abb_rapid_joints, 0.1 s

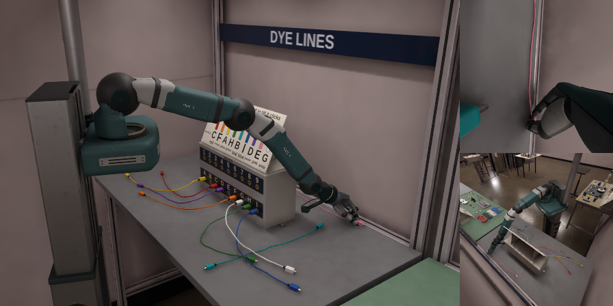R joints -6 98 44 -17 -58, 811 62 13, 53 -45 -72, 66 75 1, 2, tips 14 35 124, 16 59 125, 6 44 69. Torso joints 878. Base. Camera 118 -1139 737, 19 92 -34, 98 -21 -1
MoveAbsJ [-6.3,97.9,44.1,-17.4,-57.7], vmax, fine, tool0;
g_MoveTo 1.5;
Set_thumb [14.1,34.8,124.0];
Set_index [15.8,58.6,124.7];
Set_middle [6.0,44.1,68.6];
Set_torso [878.4];
Set_base [0.0,0.0,0.0];

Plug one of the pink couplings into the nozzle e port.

MoveAbsJ [-6.2,94.9,48.0,-18.2,-57.7], vmax, fine, tool0;
g_MoveTo 0.0;
Set_thumb [18.1,56.4,115.5];
Set_index [19.3,39.6,117.2];
Set_middle [5.9,44.1,66.4];
Set_base [0.1,0.0,0.0];
